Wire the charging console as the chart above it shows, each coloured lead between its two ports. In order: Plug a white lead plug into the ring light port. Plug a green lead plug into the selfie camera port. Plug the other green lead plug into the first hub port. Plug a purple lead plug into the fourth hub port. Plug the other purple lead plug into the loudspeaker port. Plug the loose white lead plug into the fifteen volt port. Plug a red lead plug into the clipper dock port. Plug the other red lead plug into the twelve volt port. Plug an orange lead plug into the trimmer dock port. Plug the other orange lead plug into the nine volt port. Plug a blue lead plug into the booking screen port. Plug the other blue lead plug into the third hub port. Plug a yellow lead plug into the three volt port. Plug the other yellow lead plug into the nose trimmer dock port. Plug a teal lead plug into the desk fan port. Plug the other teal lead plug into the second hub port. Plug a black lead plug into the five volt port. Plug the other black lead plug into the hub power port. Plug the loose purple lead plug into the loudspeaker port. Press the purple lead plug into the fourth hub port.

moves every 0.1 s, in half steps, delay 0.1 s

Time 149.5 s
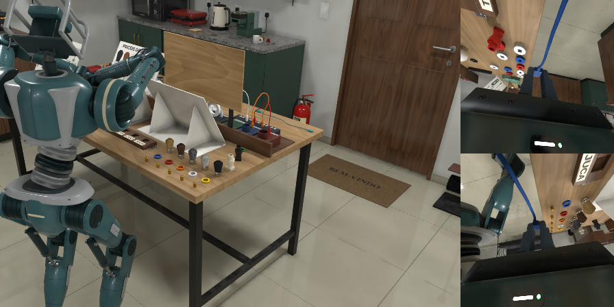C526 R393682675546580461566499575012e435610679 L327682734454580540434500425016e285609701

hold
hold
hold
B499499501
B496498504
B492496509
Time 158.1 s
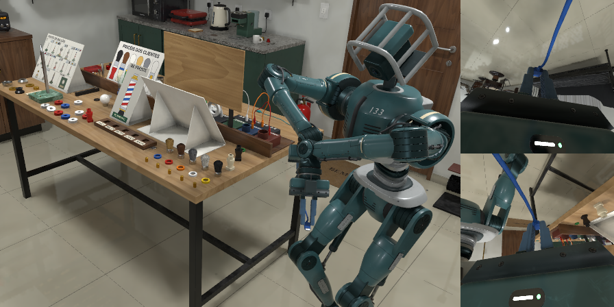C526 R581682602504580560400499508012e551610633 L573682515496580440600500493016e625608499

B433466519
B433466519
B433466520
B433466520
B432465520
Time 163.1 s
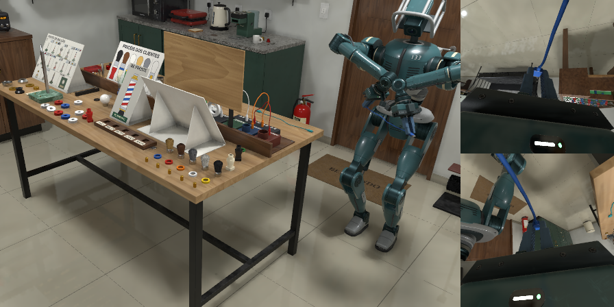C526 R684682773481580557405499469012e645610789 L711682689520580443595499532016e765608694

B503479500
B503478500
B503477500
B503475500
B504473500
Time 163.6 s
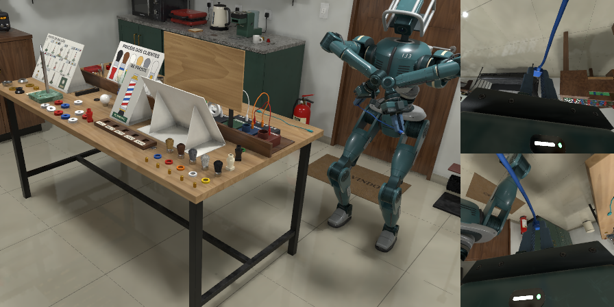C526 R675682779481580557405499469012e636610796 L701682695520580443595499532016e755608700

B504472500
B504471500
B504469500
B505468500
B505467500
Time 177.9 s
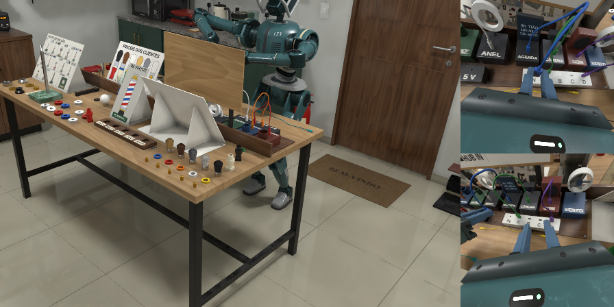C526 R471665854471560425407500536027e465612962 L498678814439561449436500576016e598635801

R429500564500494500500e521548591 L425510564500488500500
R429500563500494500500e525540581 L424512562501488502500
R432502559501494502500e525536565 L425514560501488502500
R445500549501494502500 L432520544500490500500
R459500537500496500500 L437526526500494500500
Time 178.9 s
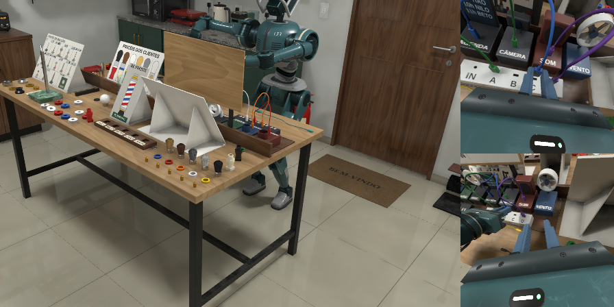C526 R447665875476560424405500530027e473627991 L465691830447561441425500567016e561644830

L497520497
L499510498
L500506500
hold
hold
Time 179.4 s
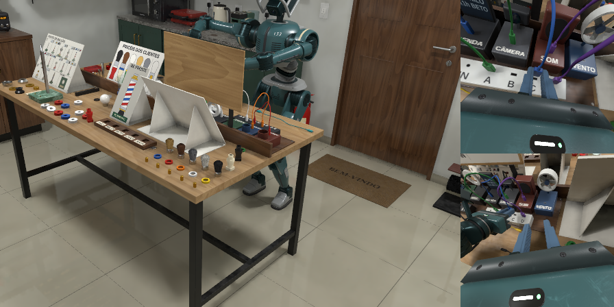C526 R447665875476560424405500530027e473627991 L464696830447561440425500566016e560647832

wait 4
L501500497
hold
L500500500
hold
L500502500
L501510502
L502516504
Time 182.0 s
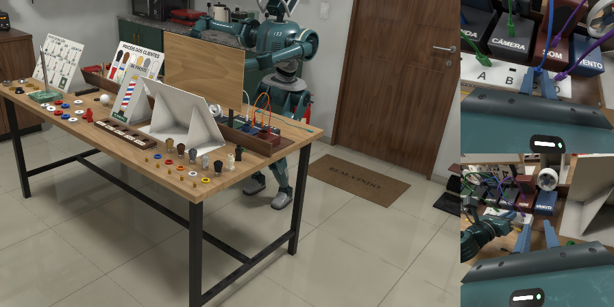C526 R447665875476560424405500530027e473627991 L464701830446560441426499567016e560647833

L500496500
hold
hold
L502496499500500500515
R500500500
hold
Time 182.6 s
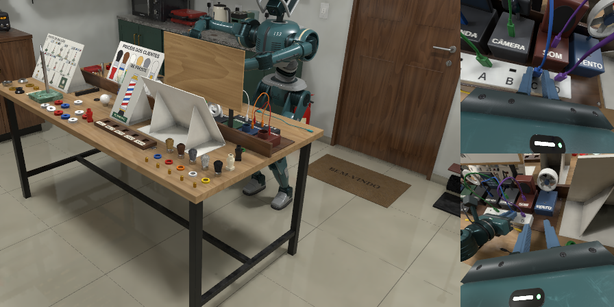C526 R447665875476560424405500530027e473627991 L464701829447561441425499567024e560647833

hold
L509490511
L525468529
R502500499501498502500 L539452540499500498500
R504502498503496501500 L546448543498502496500
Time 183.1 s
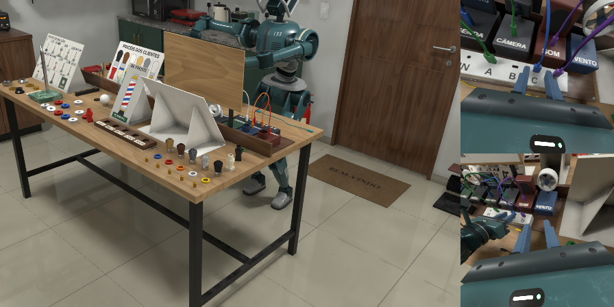C526 R447665875476560424405500530027e473627991 L468696834447561441426499567031e560645831

R507508495508494503497 L550456536501506493488
R511512491514490507500 L551468518503510486500
R516518487519484509500 L549478499501514478500
R519522483524480510500 L546488485502518473500
R519526483526478511500 L545490479503522471500
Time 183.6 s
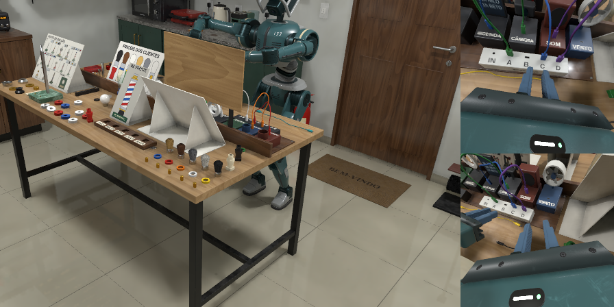C526 R450669873480567429402492520024e471625987 L481687839450568447433508573019e566637823

R522526484527478513500 L546488476505522470500
R522526484527478513500 L546488476505522470500
R520524485527478513500 L545490477505522470500
R520524485526478511500 L546492474503522471500
R521524483526480511500 L547492472504520472500e532472478
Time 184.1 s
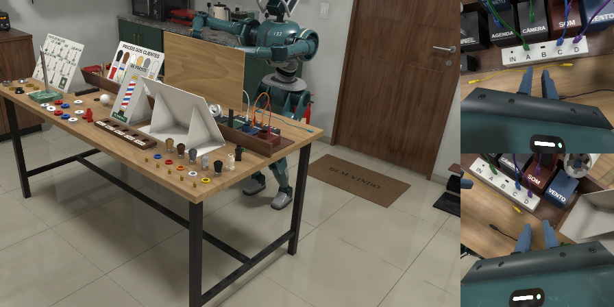C526 R456675868485581444402478495024e466619975 L494684833461582459454521586019e576631813

R523522482527478513500e491470438 L548496469504520472500e535478479
R523520482527478513500 L547500463503522471500
R522518480527478513500 L549506458505522470500
R524520479526478511500 L548508454505520470500
R526516478526478511500 L547510452503520471500
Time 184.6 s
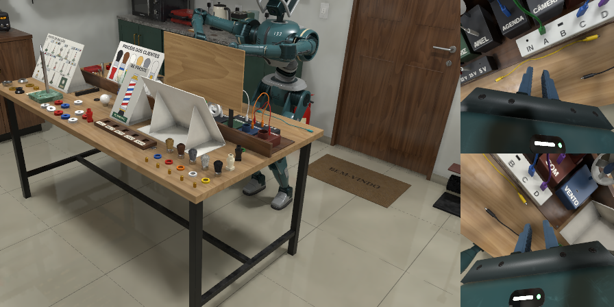C526 R462681863485592463409472469024e464612958 L507684823477592469478527594019e585626807

R526516478527480513500 L550512453503522471500
R525516477527480513500 L552510452503522471500
R525518477527478513500 L551510450503522471500
R523516477526478511500 L549510451503522471500
R524514479526478511500 L549508451503520471500
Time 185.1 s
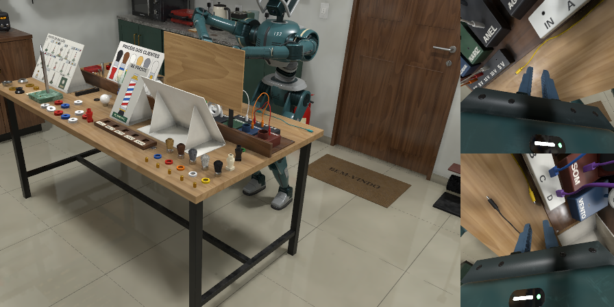C526 R469686857479596483421473444024e466608938 L520686810497597474506526596019e593626803

R524514479525478513500 L549508451503520471500
R524516479525478513500 L551510450504522472500
R520518481527478513500e530498431 L545514453504522472500
R515520485526478511500e531502435 L533520460503522471500
R510524492526478511500 L522528469503522471500
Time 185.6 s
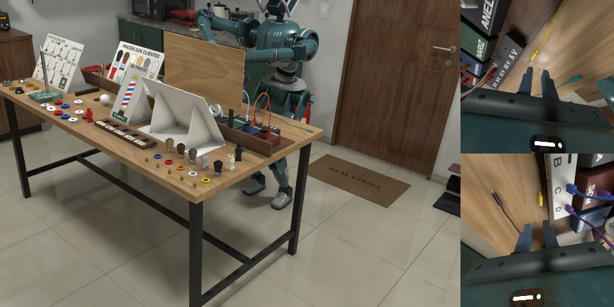C526 R475690852470595502438482424024e473608919 L533689797518595476531518593019e598626801

R505528496527478513500 L511538476503522471500
R501528497525478513500 L507540480503520471500
R501526497524480511500 L503540481502520473500
R500522500519484509500 L502532484502518480500
R502516499513488505500 L502522488501512487500
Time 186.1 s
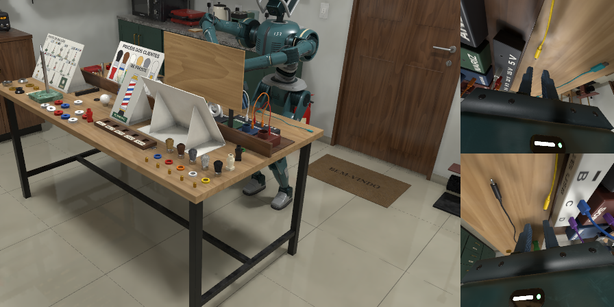C526 R476697851458589517455496411024e480611905 L536699791537589474552504586019e589631805

R500510500508494503500 L501512493501506491500
R498504501503496503500 L499506498
R498502501 L500502500499502498500
R500500500500500500500
L500500500500500500500
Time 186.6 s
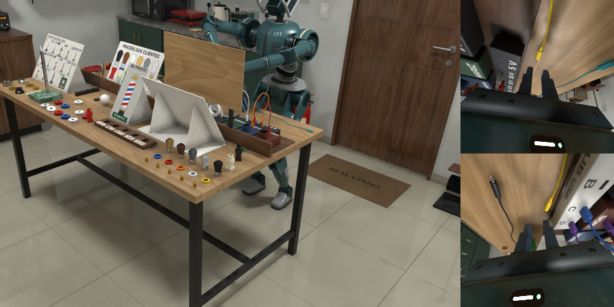C526 R476699851454587519460499408024e482613902 L536702790542587472556500583019e586633806

hold
hold
L499520498495502493500
L499540498490504487500
L499546498490504487500
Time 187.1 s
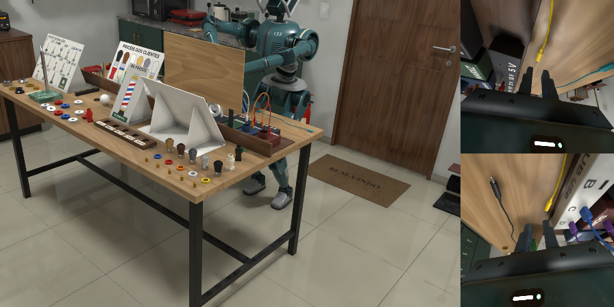C526 R476699851454587520460499408024e482613902 L536705789544585470556500583019e584634807

L499538498493502490500
L502532499495502493500
L500524500
L500518500
L500512500
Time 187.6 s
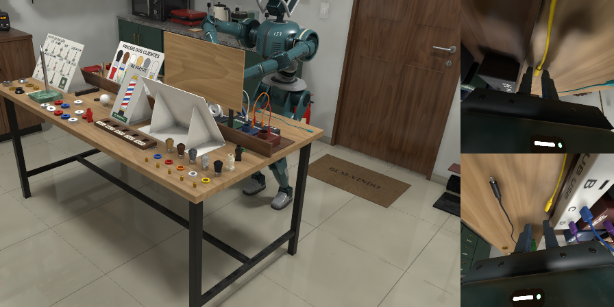C526 R476699851455587520460499408024e482613902 L536714789549580465558500582019e579641811

hold
hold
L500504500500500500481
hold
hold
hold
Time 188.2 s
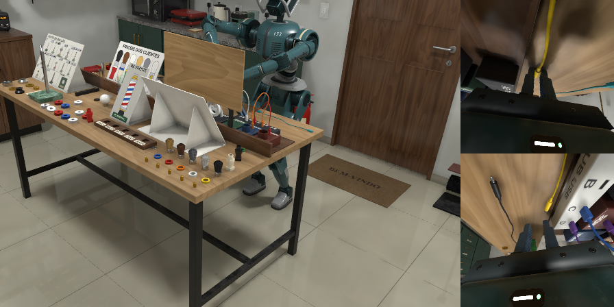C526 R476699851454587519460499408024e482613902 L536714789550580465558500582011e578641812

hold
hold
R501502497 L514494507500498500500
R504502494 L527486519500496500500
R509502490 L543482530500494500500
R512502486 L552486537502490499500
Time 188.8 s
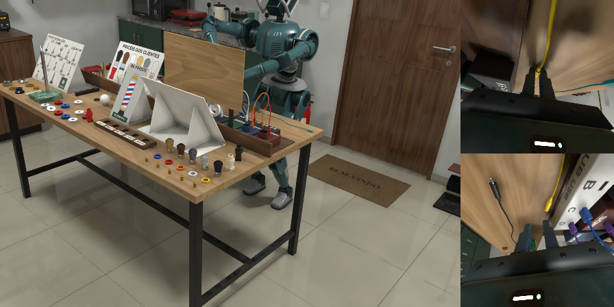C526 R476700850455587520460500409024e482614901 L539713791550580465557500582010e581640810

R515504479 L560492540502486499500
R519506473 L565496536500484500500
R525508466 L566496522500486500500
R528510462 L562498509502488499500
R529510462 L560500499502488499500
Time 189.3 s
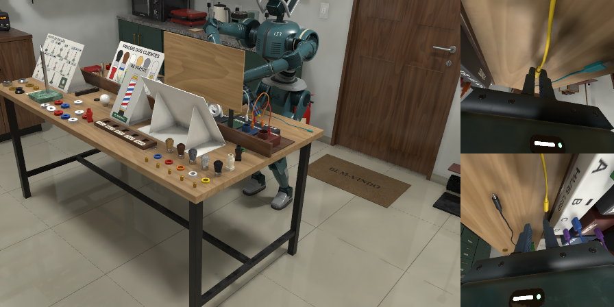C526 R481701844455587520460500409024e487617896 L555711800553580471547500588010e594637803

R528510462 L556500494499490498500e541488485
R521508472499500498500 L541500494499494498500
R512504482 L524498496
R507500491 L514498496500498500500
L507500497500498500500
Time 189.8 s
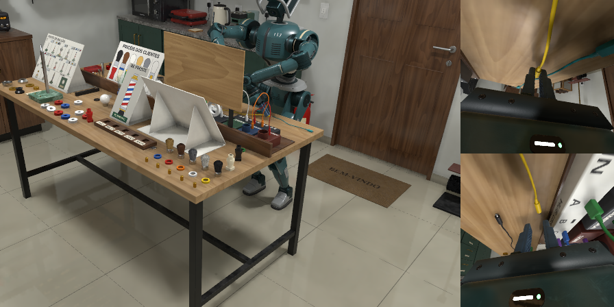C526 R487703836455587520459500409024e493622890 L567711799555580475541500591010e604635799

R499500498
hold
hold
hold
R501520497504500509500
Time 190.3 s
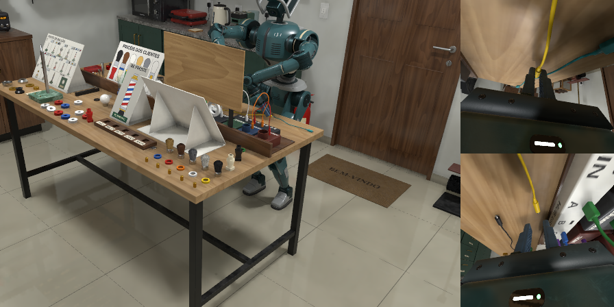C526 R487703835455587519460500409024e494622889 L568711799555580476540500592010e605635799

R500538494507500517500e527542476
R501542491507500517500e527554476 L500502500
R500536494505500513500e518550486
R501530497504498509500e510540492
R500522500e504528498 Le502502499
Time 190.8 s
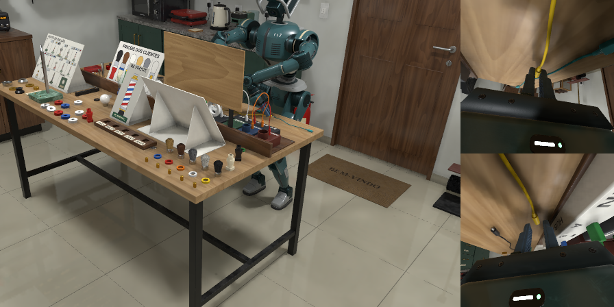C526 R487712834445580524460500409024e499632885 L568711799555580476540500591010e605635799

R500516500
R498510501
R500506500
R500504500500500500476
hold
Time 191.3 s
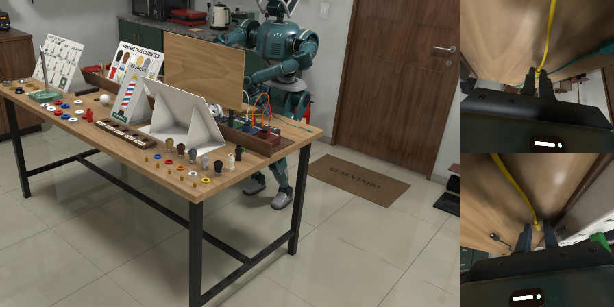C526 R487715834444580524460499408023e499636884 L568711799555580476540500591010e605635799

hold
hold
hold
hold
R498470501 L500476500
R496436502 L500450500
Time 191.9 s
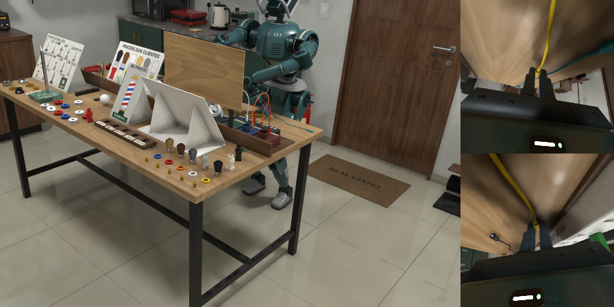C526 R488714834444580524460500408010e500636884 L568710799556580476540500591010e605635799

R496412502 L500430500e504446500
R501410502 L501422502e506428504
R498408501 L500416500e504422509
R498414501 L500416500e508436510
R499430498 L498430501e508454508
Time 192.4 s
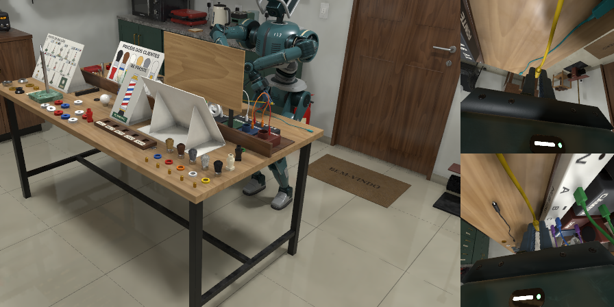C526 R487691834444580523460499408010e496623888 L568690799555580476540500591010e607621799

R500456500 L501456502e505468507
R500480500 L500478500e502478506
R500494500
hold
hold
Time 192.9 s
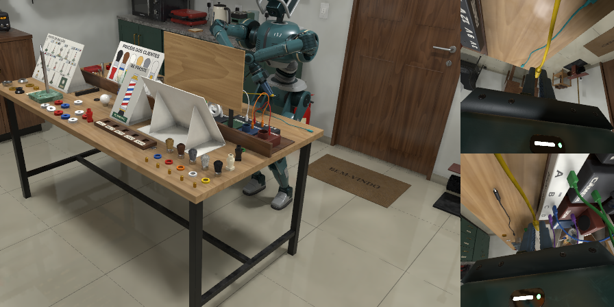C526 R487683834444580524460500408010e496616889 L568682799555580476540500591010e608613801

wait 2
B500503500
B500509500
B500515500
B500520501
B500525501
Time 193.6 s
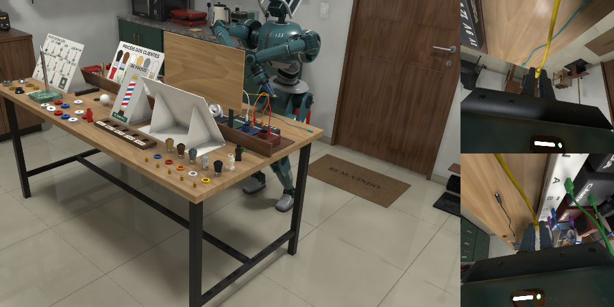C526 R490683831444580524460500408010e498616887 L572682796555580476540500591010e610613799

B500529501
B500532500
B500535501
B500536501
B500535501
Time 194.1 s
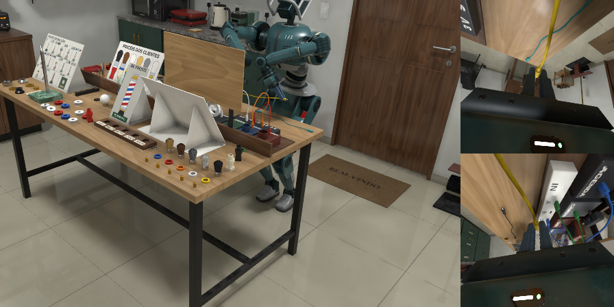C526 R503683819444580524460500408010e510616876 L585682785556580476540500592010e623613788

B500533500
B501531501
L500500500 B501528501
B500524501
B500519500
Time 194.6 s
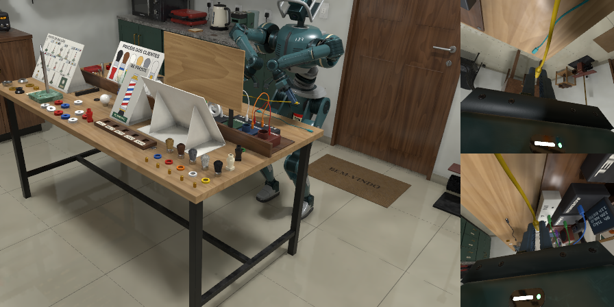C526 R516683807444580524461500408010e524616863 L598682773555580476540500592010e636613776

B500513500
B500507500
R498500501
hold
hold
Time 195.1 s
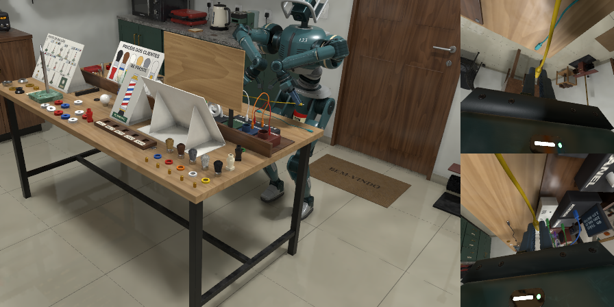C526 R520683804444580524461500408010e528616859 L601682770556580476540500592010e641613772

hold
hold
R500488489490508496500 L496490495498494512500
R501476476476518490500 L489480489497488525500
R501470471471522488500 L486478487499486529500
R501472471471520488500 L486478487499486529500
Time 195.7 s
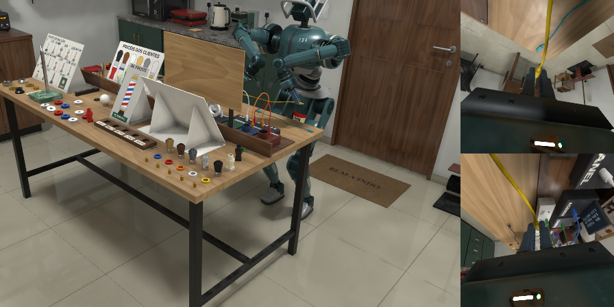C526 R519680802449583520455494411010e527615860 L600680769549584478535504593010e644612772

R500472470471520488500 L486478488497486529500
R500472470473520487500 L486478488497488529500
R500472470473520487500 L488478488497488529500
R500472470471520488500 L487478486498486527500
R502472469471522488500 L486478487498486527500
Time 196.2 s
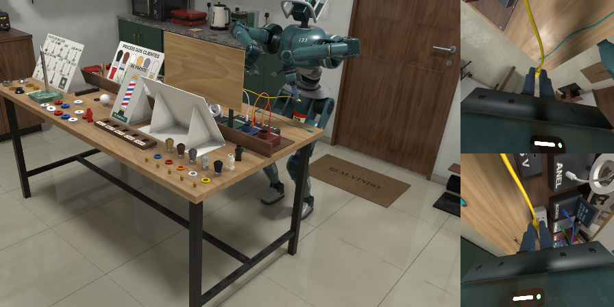C526 R520673794461592506437478425010e525613863 L597674765527594481521514597010e656610771

R504472468471522488500 L484478487497486529500
R502472469473520487500 L484478487497486529500
R502472469474520489500 L484478487499486529500
R502472469472520490500 L484476487499488529500
R502472469471520488500 L484478487497488529500
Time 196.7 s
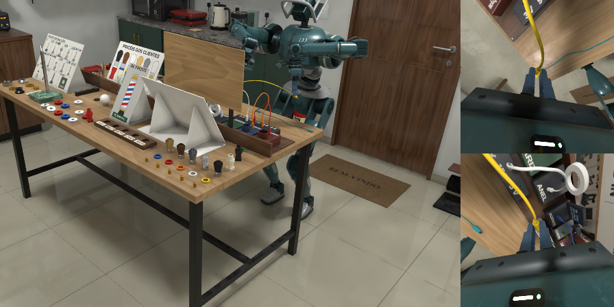C526 R521665785471595488421470447010e523611865 L592668762504598481504519598010e665611771

R503472466471520488500 L484478487497486529500
R503474466473520487500 L484480487496486528500
R503478466473520487500 L483482485499486529500
R502484464471520488500 L481486486499486529500
R504492464471520488500 L481494486497486529500
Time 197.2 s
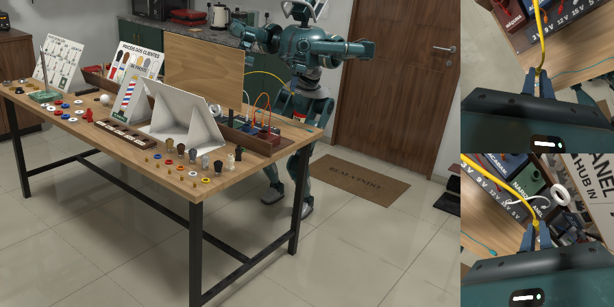C526 R521658776478592469410469471010e521610867 L588662758480595477486520597010e674613772

R503496466473520487500 L483498485496488528500
R503498466473520487500 L481500486497488529500e524510505
R502498464472520490500 L481500486499486529500
R504498464472522490500 L481500486499486529500
R504500464471522488500 L481500486497486529500
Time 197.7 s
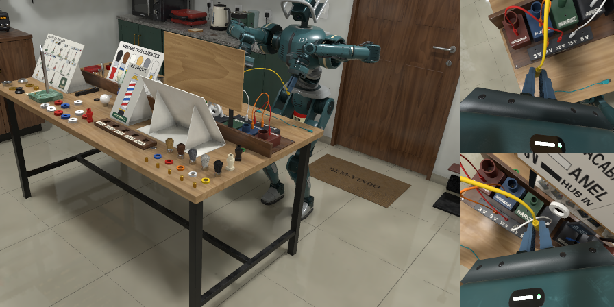C526 R522656766480584449403475497010e519612868 L583661754459587471469516594010e680617773

R504500464471520488500 L481500486497486529500
R504498464473520487500 L481500486497488529500
R503496462473520487500 L481500486497488529500
R502498462472520490500 L480500484498486527500
R499506468475518491500 L483502485497488525500
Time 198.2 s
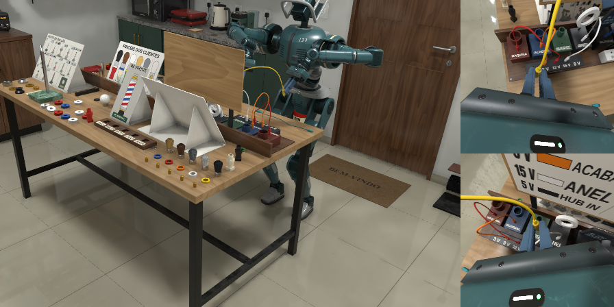C526 R523656756477571434403489521010e520615866 L578661751441572463454507588010e685622774

R501518471479516491500 L485506489499490522500
R502540480484512494500 L491514493498492516500
R502564488490506498500e502528490 L495522493499496509500
R498580496e501534491 L498528496
R500588500499500498500e501542491 L499532498
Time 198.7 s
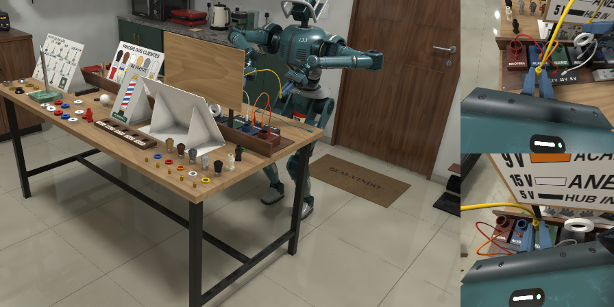C526 R524664749472561425406500535010e521621863 L574664748433561457446500584010e686626774

R500590500 L500532500
R498586501 L501526502
R498574501 L501520502
R500560500 L500514500
R500540500
